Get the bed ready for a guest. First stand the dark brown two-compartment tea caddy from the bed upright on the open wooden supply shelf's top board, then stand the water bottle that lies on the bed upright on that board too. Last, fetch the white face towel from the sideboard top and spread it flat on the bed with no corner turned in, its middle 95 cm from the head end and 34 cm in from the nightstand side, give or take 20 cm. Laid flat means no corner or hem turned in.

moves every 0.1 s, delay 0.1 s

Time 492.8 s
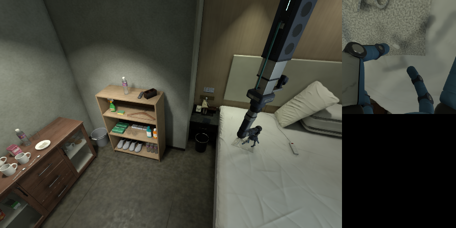C537 R748863583489599495524498403050t500467646i614500629m500533647r387500631e694798558

R501499504502482499500
R500500504502482500500
R501500504502483500500
R501500504502483499500
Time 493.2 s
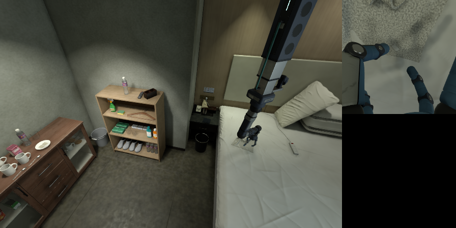C537 R748863585491600496549500413050t500467646i614500629m500533647r387500631e694798558

R501500504502482499500
R500500504502482500500
R501500504502483500500
R501500504502483500500
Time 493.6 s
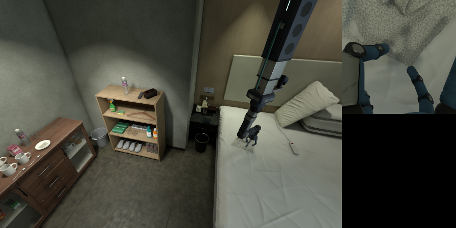C537 R749863587493600497571502430050t500467646i614500629m500533647r387500631e694798557

R500499504501482499500
R500499504501482499500
R500500504502482500500
R501500504502482500500
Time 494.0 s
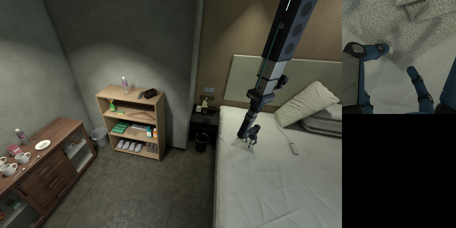C537 R749863589495600497588503452050t500467646i614500629m500533647r387500631e694798557

R501500504501483499500
R500499504501483499500
R500499504501482499500
R500500504502482499500
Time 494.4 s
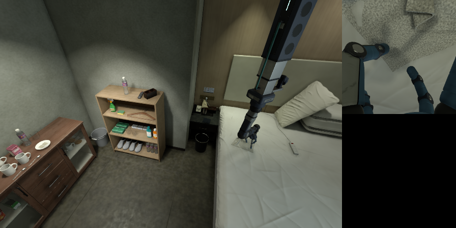C537 R749863590497600498597502478050t500467646i614500629m500533647r387500631e694798556

R500500504502482500500
R500500504501482499500
R501500505501483499500
R499500504501483499500
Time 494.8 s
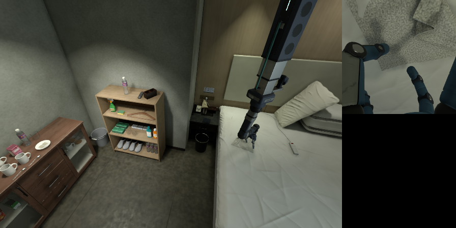C537 R749863592499600499600502505050t500467646i614500629m500533647r387500631e695798556

R500500505501482498500
R498502506502483497500
R498504507503483496500
R496505507504484494500
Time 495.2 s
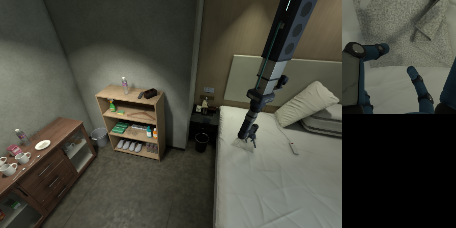C537 R749864595503600502595497531050t500467646i614500629m500533647r387500631e693797554

R496506508505485493500
R494506508505484493500
R494506508505484492500
R494504508505485492500
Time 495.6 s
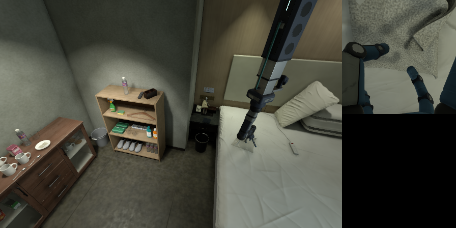C537 R747866599512599511584484552050t500467646i614500629m500533647r387500631e689795548

R493503507505485492500
R493502508505485492500
R493501507505485492500
R493500507505485491500
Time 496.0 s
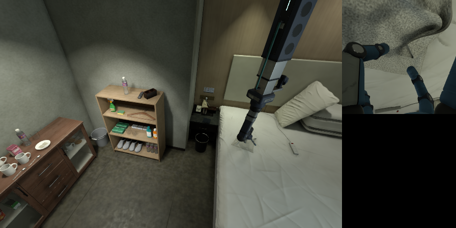C537 R745867602520596521567470568050t500467646i614500629m500533647r387500631e686793542

R492500506505485491500
R492501506505485491500
R493504508506487491500
R498511508506492493500
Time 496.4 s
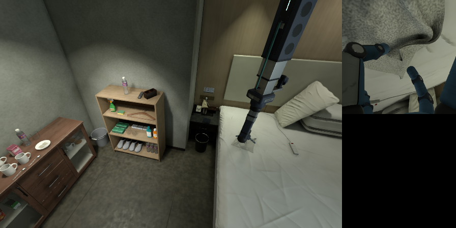C537 R742868606527590534545457578050t500467646i614500629m500533647r387500631e685790534

R501516507506497495500
R501511505
hold
hold
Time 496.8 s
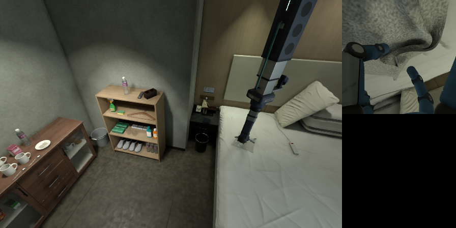C537 R742872608530587539541451577050t500467646i614500629m500533647r387500631e686790534

hold
hold
hold
R501500501
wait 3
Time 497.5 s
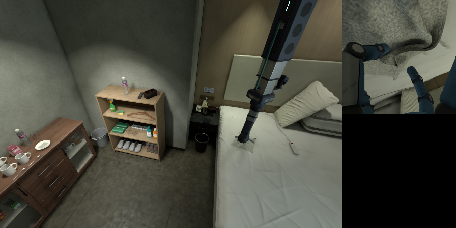C537 R742872608530587539541451577050t500467646i614500629m500533647r387500631e686790535

R502502503
R504504506
R505503508
R504502508
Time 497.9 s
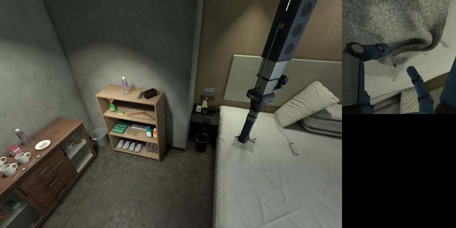C537 R744873610530587539541451577050t500467646i614500629m500533647r387500631e688792536

R504501509
R505501509
R505501509501499500500
R504500508t500499501
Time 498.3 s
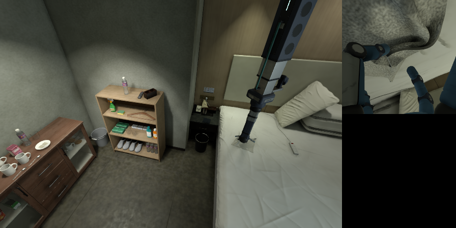C537 R746873614530587540541451577049t500468646i614500629m500533647r387500631e690793539

R502500505
hold
hold
hold
R499501500500500501500t500503500m500497500r498500498
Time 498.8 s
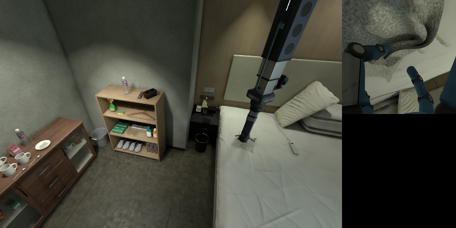C537 R746873615530587540541451577049t500468646i614500629m500533647r387500631e691794540

R499502499t500505500m500495500
R499502499499500501500
R499501498t500504500m500495500
R500501498499500500500t500504500m500495500
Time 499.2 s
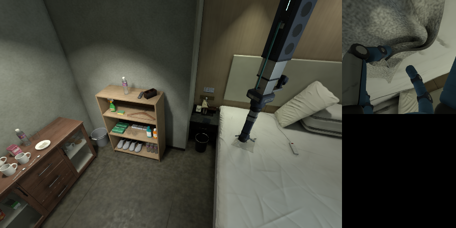C537 R746874615528588539541452577040t500473646i614500629m500529647r388500631e691794541

R499501497t500504500m500495500
R499501498499500501500t500504500m500495500
R499501498t500504500m500495500
R499501499499501501500t500504500m500495500
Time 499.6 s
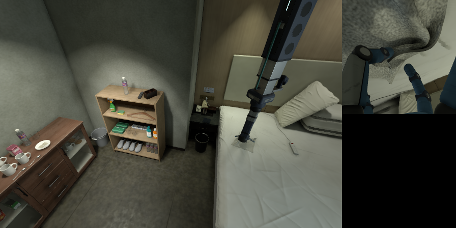C537 R745874614528588538542453578030t500478646i614500629m500523647r388500631e690794541

R498502498t500504500m500495500
R499501498499500500500t500504500m500495500
R499501497t500504500m500495500
R499501498499500501500t500504500m500494500
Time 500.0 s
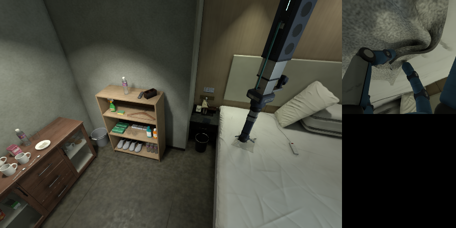C537 R745875613527589537542455578019t500483646i614500629m500518647r388500631e691794540

R499502498499500501500t500504500m500494500
R499501498499500501500t500505500m500494499
R499501497t500505500m500494499
R499501498499500500500t500505500m500494500
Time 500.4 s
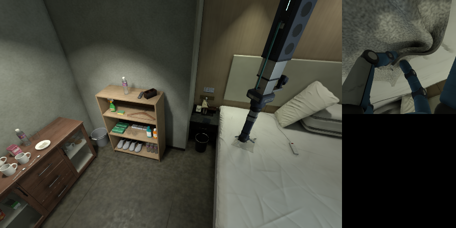C537 R744876612526590535543456579007t500488646i614500629m500511647r388500631e690794540

R499501499t500505500
Rt500505500m500495500
Rt500506499m500493500
Rt500507499m500491501
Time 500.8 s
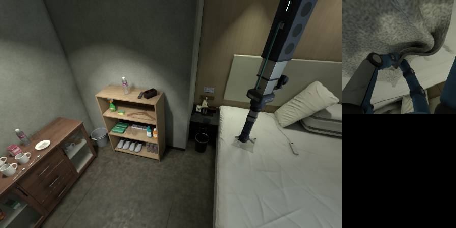C537 R744876611526590535543457579002t500491648i614500629m500509648r388500631e691793540

Rt500508496m500487495r498500498
Rt500520488i496500503m500472480r501500500
R500501500t500530479i494500505m500458465r504500503
Rt500532477i494500505m500454461r506500504
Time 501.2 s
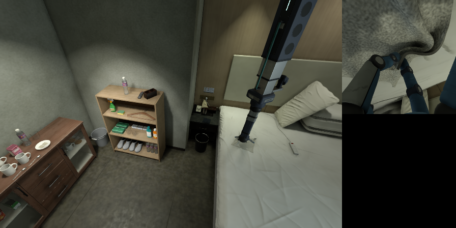C537 R744876611526590535543457579000t500493648i613500630m500508651r390500633e691793540

Ri494500505r505500504
Rt500530478i494500505r503500502
Ri493500505
Ri493500504r501500501
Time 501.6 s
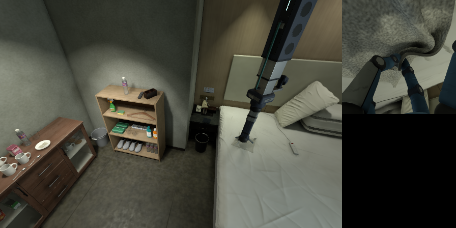C537 R744876611526590535543457579000t500496647i606500636m502508651r398500639e690793540

Ri493500504r503500502
Ri493500504
Ri493500504r502500501
R500498502i493500504
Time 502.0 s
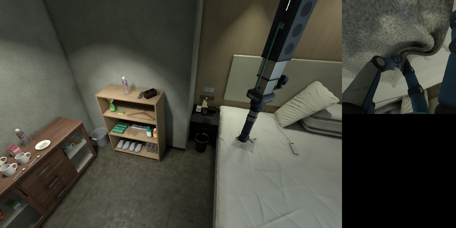C537 R744876611526590535543457579000t500497647i597500641m502509651r400500641e691793540

R502492506498499501500i494500503r501500500
R503486510497498503500r503500501
R503483512497498503500r504500502
R502482511496498503500r505500502
